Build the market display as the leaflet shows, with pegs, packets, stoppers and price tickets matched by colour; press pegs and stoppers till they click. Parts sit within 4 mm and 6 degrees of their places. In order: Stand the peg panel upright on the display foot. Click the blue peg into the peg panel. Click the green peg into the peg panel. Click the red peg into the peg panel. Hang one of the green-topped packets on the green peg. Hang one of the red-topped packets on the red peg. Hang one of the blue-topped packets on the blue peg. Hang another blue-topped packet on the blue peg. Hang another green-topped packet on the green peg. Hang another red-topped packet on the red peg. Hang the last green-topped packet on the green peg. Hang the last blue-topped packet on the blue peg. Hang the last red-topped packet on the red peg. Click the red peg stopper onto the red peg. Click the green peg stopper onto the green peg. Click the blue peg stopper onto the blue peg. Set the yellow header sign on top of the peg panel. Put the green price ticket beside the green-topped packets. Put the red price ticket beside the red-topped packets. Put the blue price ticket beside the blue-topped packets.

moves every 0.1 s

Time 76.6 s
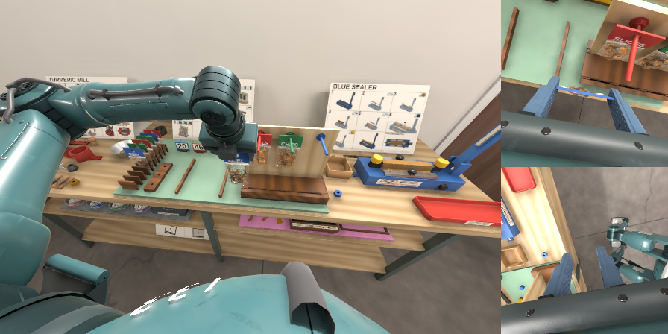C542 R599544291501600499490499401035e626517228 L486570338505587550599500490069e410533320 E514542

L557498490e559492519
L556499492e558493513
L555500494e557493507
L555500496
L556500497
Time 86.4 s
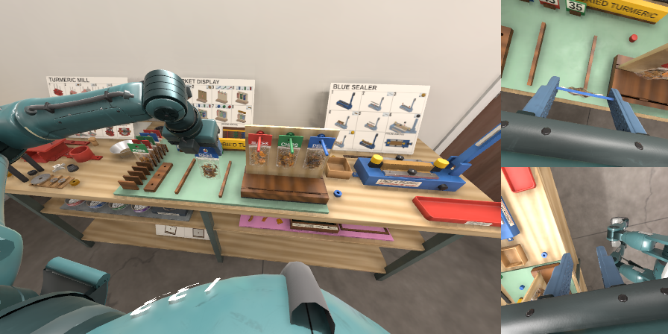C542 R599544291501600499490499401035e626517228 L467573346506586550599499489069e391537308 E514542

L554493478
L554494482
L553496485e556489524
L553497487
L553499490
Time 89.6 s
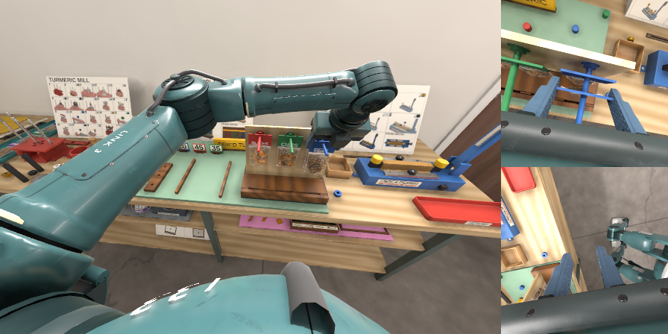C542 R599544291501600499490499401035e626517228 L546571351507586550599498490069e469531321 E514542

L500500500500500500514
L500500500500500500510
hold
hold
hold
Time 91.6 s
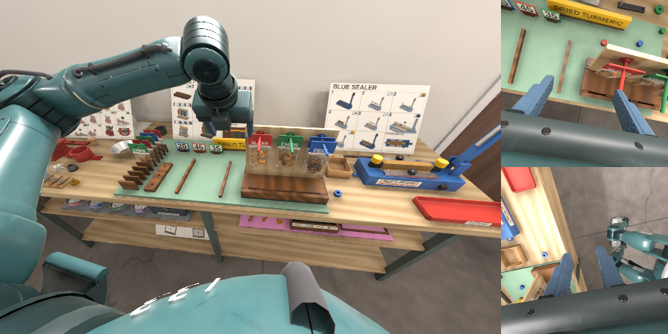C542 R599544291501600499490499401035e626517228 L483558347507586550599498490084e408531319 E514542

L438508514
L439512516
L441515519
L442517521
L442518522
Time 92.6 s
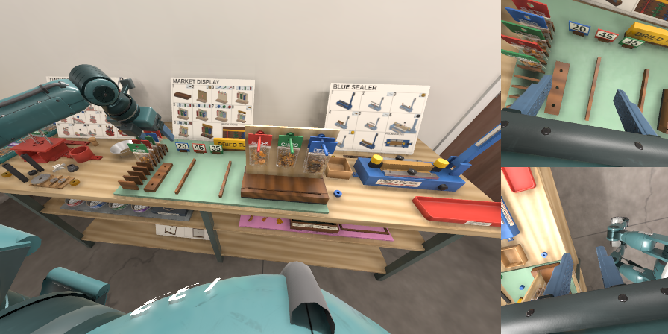C542 R599544291501600499490499401035e626517228 L416576370506587549599498490088e371542284 E514542

L443518521
L444517521501500501500
L447517519
L459514515
L472509510
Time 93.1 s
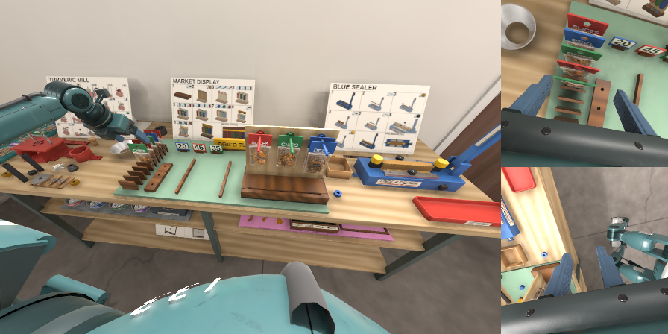C542 R599544291501600499490499401035e626517228 L390585379506586550599499490088e370543279 E514542

L487504505
hold
hold
hold
hold
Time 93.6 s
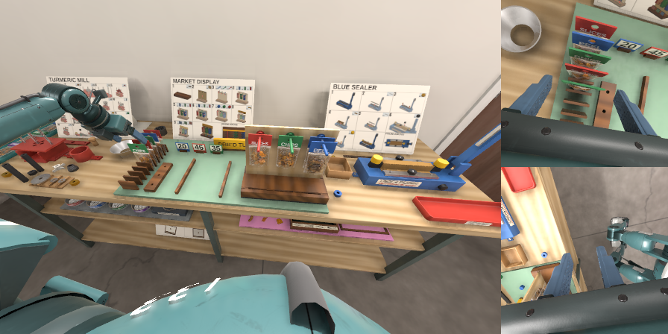C542 R599544291501600499490499401035e626517228 L388585380506586550599499490088e370543280 E514542

L500509502
L500518505
L500521506
L500518505
L501513503499501500500
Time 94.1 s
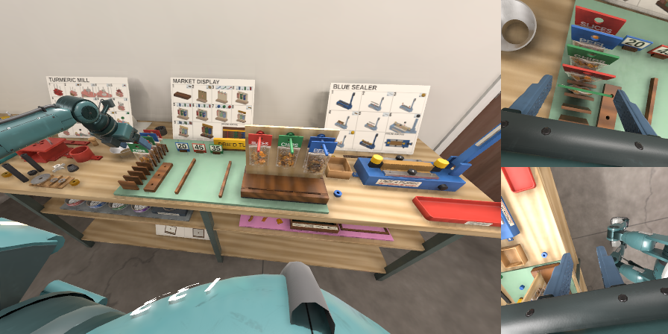C542 R599544291501600499490499401035e626517228 L388594382506586550599499490088e370544282 E514542

L501507502499501500474
L500503500500500500500
L500501500
hold
L500500500
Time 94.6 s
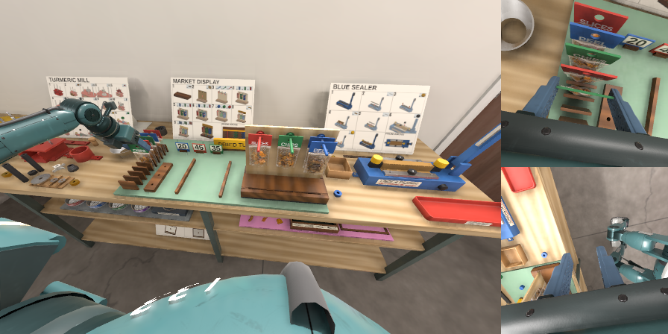C542 R599544291501600499490499401035e626517228 L388595383506587550599499489069e371545282 E514542

hold
L500500500500500500492
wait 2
L514490498
L530479497
L542476495
L549479494
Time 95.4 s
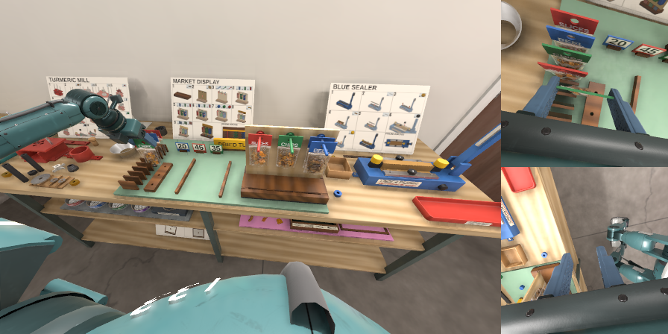C542 R599544291501600499490499401035e626517228 L396589382506587550599499489069e372544284 E514542

L552482489
L552484484
L552486478
L551489473
L551490470e506496512
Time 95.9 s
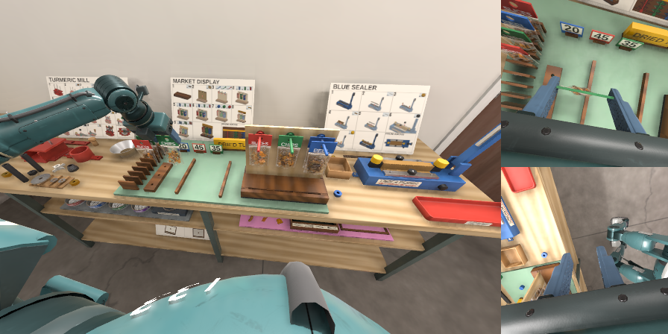C542 R599544291501600499490499401035e626517228 L427580371506586550599499490069e375544290 E514542

L551490468
L551490467
L551491467
L552491467
L552491467
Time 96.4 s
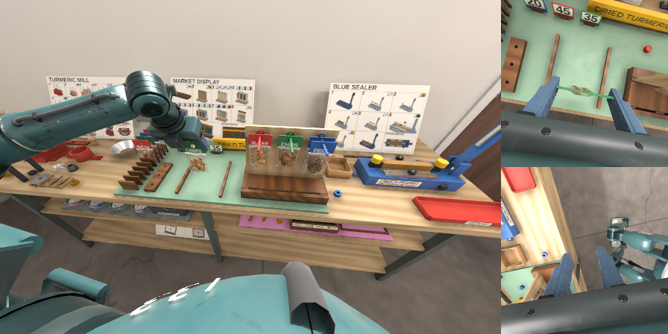C542 R599544291501600499490499401035e626517228 L455575354506586550599499490069e384543301 E514542

L553491469
L553491471e544492536
Re500498499 L554492475e550490534
L554494478e553490530
L554497483e556484524
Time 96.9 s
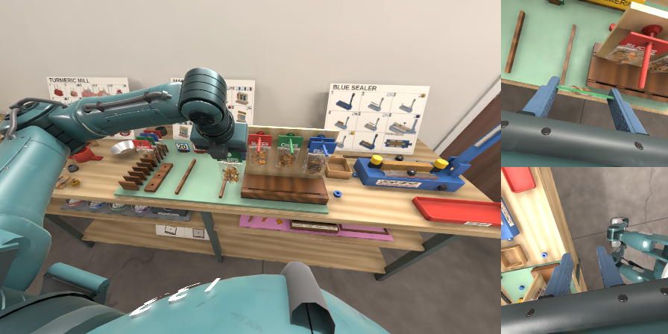C542 R599545291501600499490499401035e626518228 L481571340506587550599499490069e409540320 E514542

L554497489e553474517
L553498493e552474511
L552499497e551486508
L550500502e549496505
L545501505e542499502
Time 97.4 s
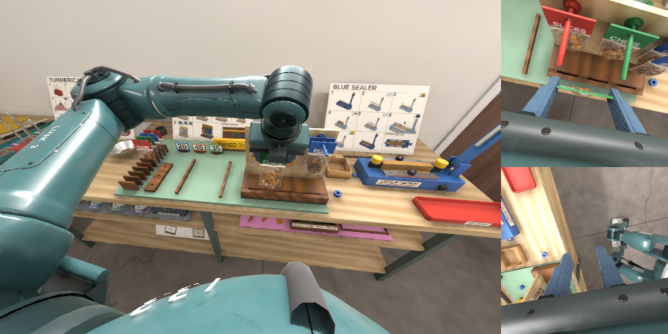C542 R599544291501600499490499401035e626517228 L512570336505587549599500490069e437530326 E514542

L533500506e529500500
L521500506e518499499
L510500504
hold
hold
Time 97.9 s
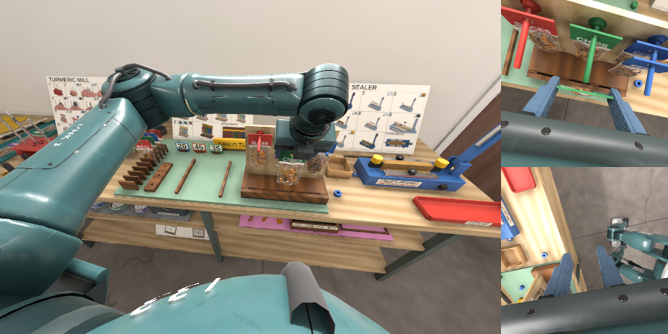C542 R599544291501600499490499401035e626517228 L523569338506587550599499490069e447529326 E514542

hold
L500502508
L500503516
L501503521500499500500
L502501523
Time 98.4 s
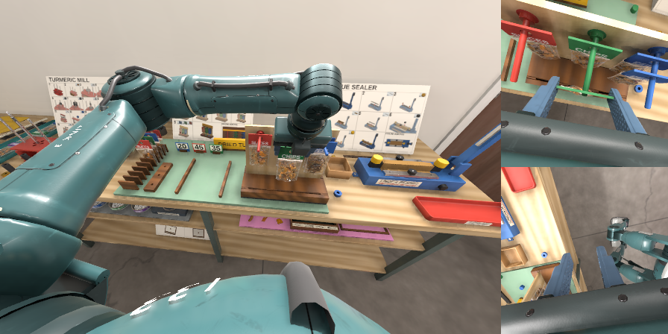C542 R599544291501600499490499401035e626517228 L523570342506587549599499490069e446531326 E514542

L502500522
L502500519
L502500513
L501500507
hold
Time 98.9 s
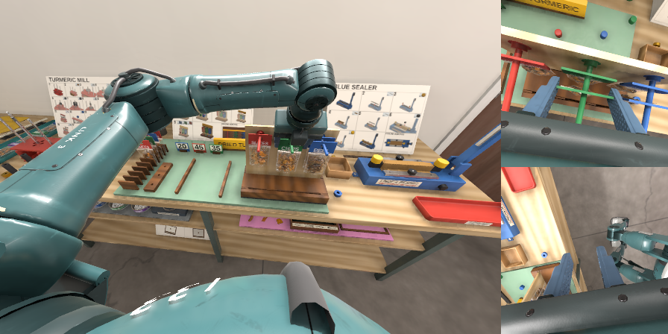C542 R599544291501600499490499401035e626517228 L524570352506587550600499490069e447531326 E514542

L500500501
hold
hold
L500500500500500500514
L500500500500500500510
hold
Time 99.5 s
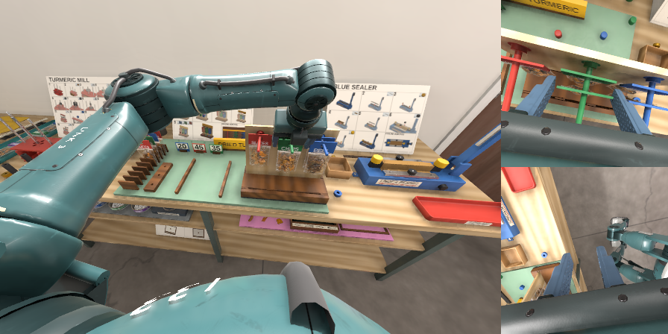C542 R599544291501600499490499401035e626517228 L524570352506587550600499490079e447531326 E514542

hold
hold
L500499500
L500497497
L497487487
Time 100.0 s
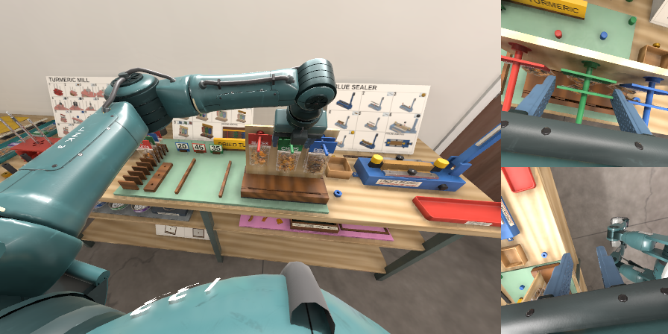C542 R599544291501600499490499401035e626517228 L524570352506587550600499490079e447531326 E514542

L492477478
L479475479e482484498
L465480486
L452487495
L443493502
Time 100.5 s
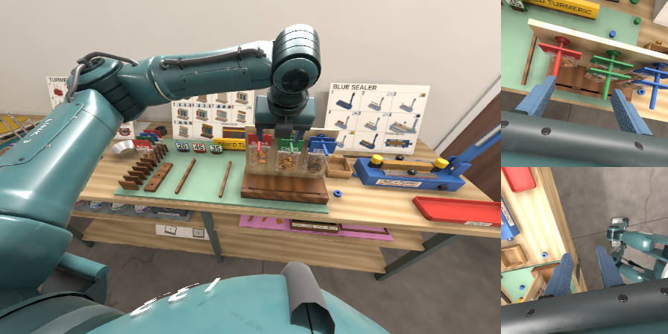C542 R599544291501600499490499401035e626517228 L510559344506586550599499490079e434526325 E514542

L438496507
L437498509e438505483
L438501511
L440504513499500501509
L442507516
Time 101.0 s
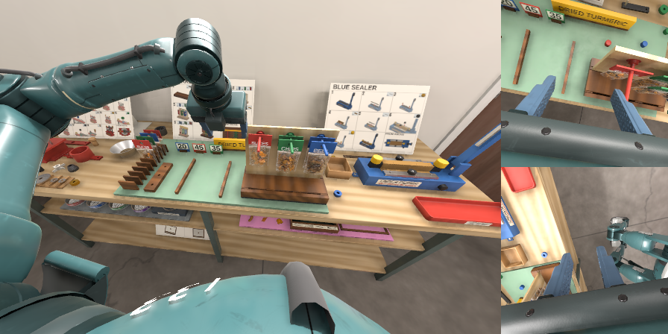C542 R599544291501600499490499401035e626517228 L477559349506587550599499490083e402531315 E514542

L443510519500500500500
L444513522
L445515523
L446516524
L446517525
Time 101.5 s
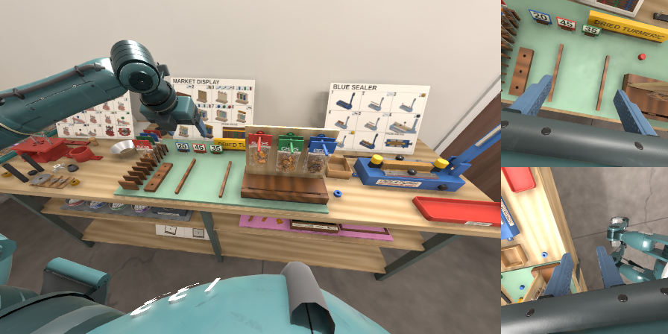C542 R599544291501600499490499401035e626517228 L447566360506587549599499489088e381539298 E514542

L447518525
L447517524
L447517524
L447517524
L447517523
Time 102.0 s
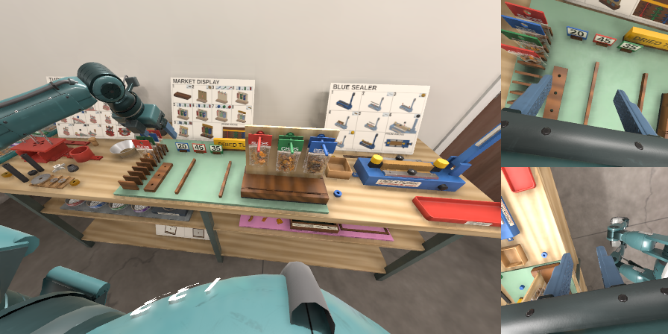C542 R599544291501600499490499401035e626517228 L420575372506587549599499489088e373542286 E514542

L447516523
Re500500500 L448516524e499499497
L451516523
L462512518
L476509511
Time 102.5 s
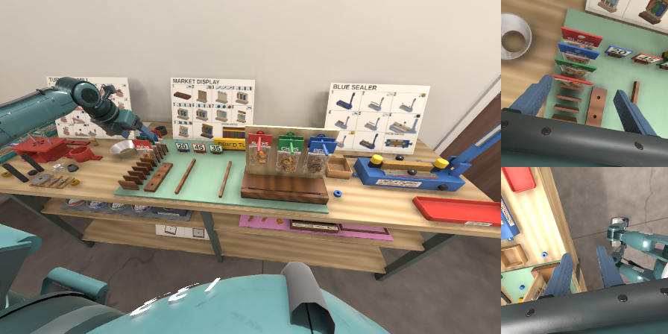C542 R599544291501600499490499401035e626517228 L393584385506587549599499490088e372543285 E514542

L489504506
hold
hold
hold
L500509502
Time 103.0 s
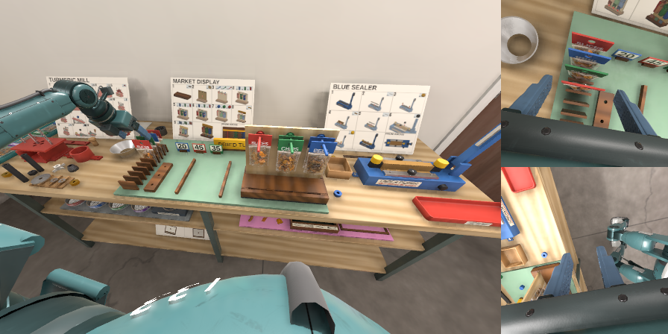C542 R599544291501600499490499401035e626517228 L388585387506587550599499490088e373543286 E514542

L501518505
L501521506
L500518505
L500513503
L500507502501500500474
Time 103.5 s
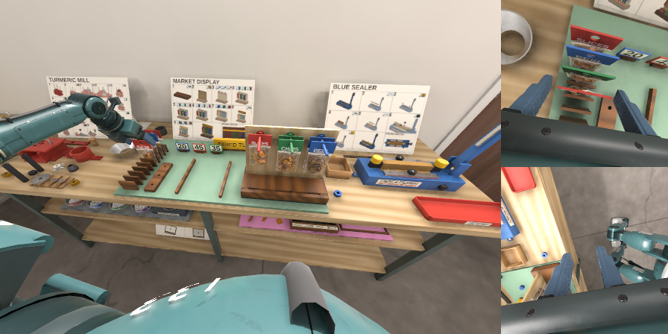C542 R599544291501600499490499401035e626517228 L388594389506587550599499490088e374545288 E514542

L500504501
L500502500
hold
hold
L516489499
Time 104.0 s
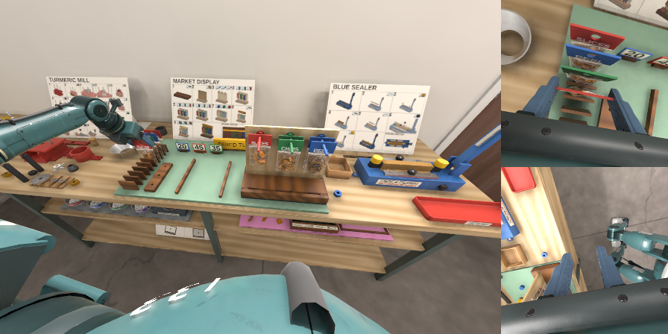C542 R599544291501600499490499401035e626517228 L388595390506586550599499490069e374545288 E514542

L532479497500500500492
L544475495
L548479492
L551483487e504494509
L553485481e504494507
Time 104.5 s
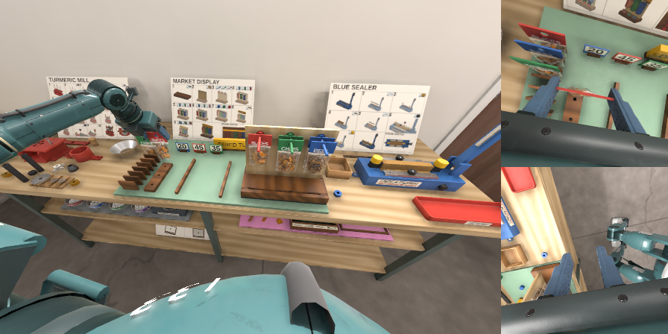C542 R599544291501600499490499401035e626517228 L408585387506586550599499490069e376543291 E514542

L552487473e503496505
L551489466e503497504
L550490464e504497506
L550491463e508497511
L552491463e512496516
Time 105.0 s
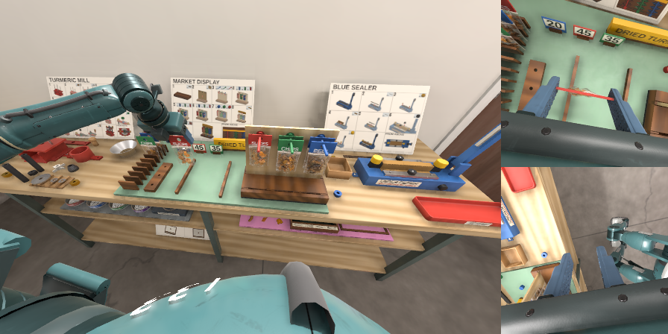C542 R599544291501600499490499401035e626517228 L436579370506586551599499490069e378541295 E514542

L553491463
L553492463
L553492463
L552491463e534490531
L551491464
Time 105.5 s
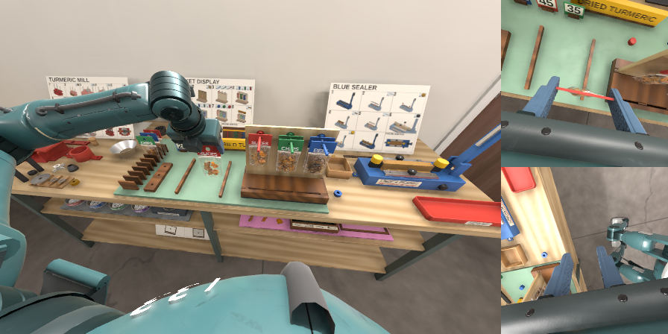C542 R599544291501600499490499401035e626517228 L467573348506586551599499490069e392538309 E514542

L551493469
L552495476
L551497489
L547498500e548492517
L535499505
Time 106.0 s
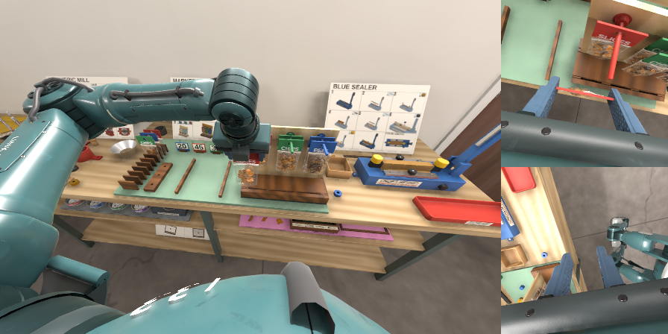C542 R599544291501600499490499401035e626517228 L494570338505586550599500490069e419533323 E514542

L522499506
L510500504
hold
hold
hold
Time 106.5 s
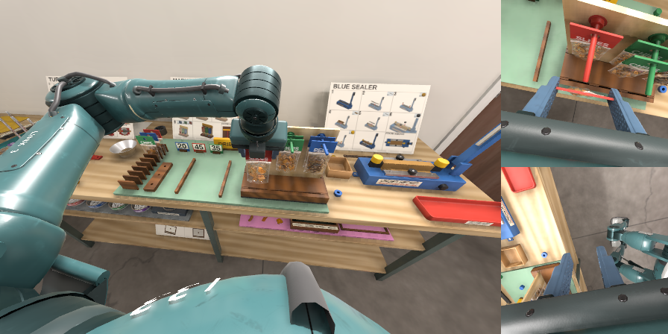C542 R599544291501600499490499401035e626517228 L501570340506586550599499490069e424532325 E514542

L500501508
L500502517500501500500
L501501522
L502500523
L502499522
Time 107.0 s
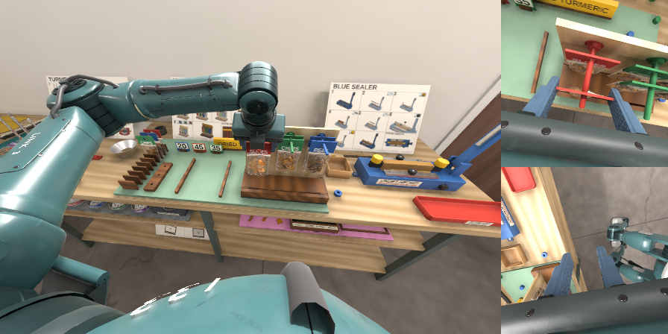C542 R599544291501600499490499401035e626517228 L501570349506586550599499489069e424533325 E514542

L502499520
L501499514
L501500508
hold
L500500501
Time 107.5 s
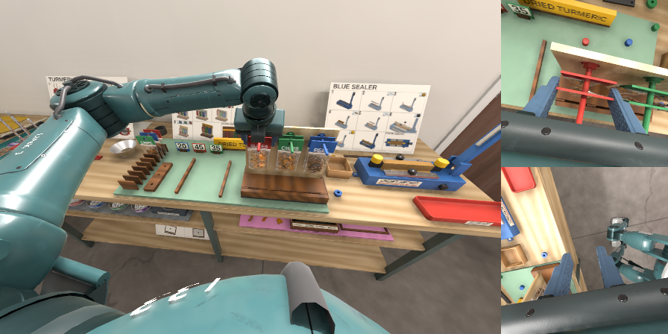C542 R599544291501600499490499401035e626517228 L501570355506586550599499489069e425534325 E514542

hold
hold
L500499500500500500514
L500499500500500500510
hold
hold
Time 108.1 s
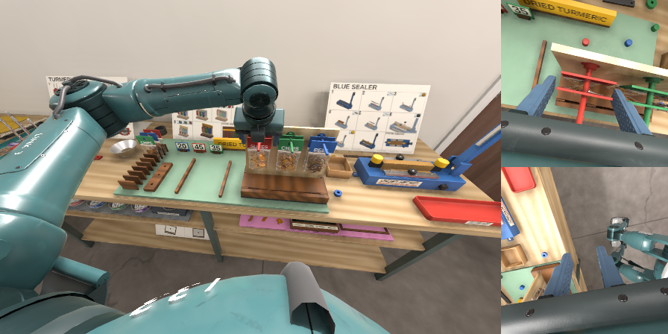C542 R599544291501600499490499401035e626517228 L501570355506586550599499489079e424534325 E514542

hold
hold
L498493493
L495481481
L485474477e488484495
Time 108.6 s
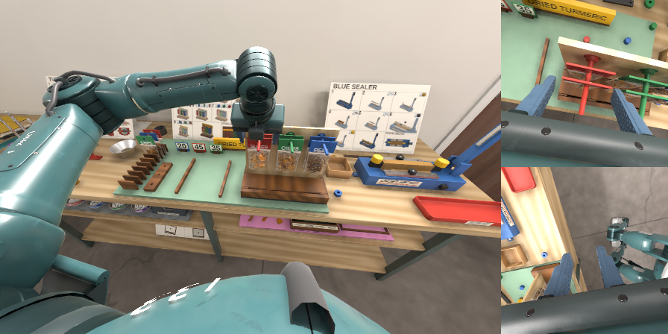C542 R599544291501600499490499401035e625517228 L500565350507586550599499489079e424532324 E514542

L471476482
L456483493
L444491505
L439498514499500500509
L440506519
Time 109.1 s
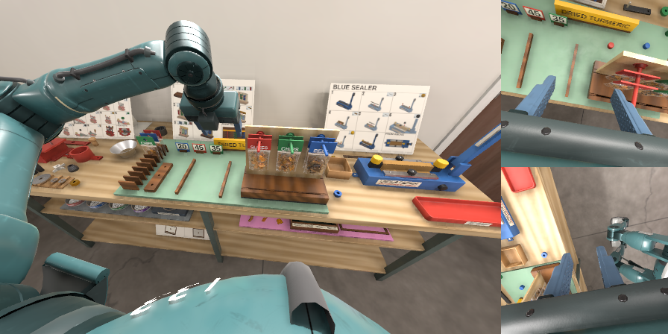C542 R599544291501600499490499401035e626517228 L473559351507586550599499489079e401532315 E514542

L442511523e455511468
L444513527500499501500
L445515528
L446517528
L446518528
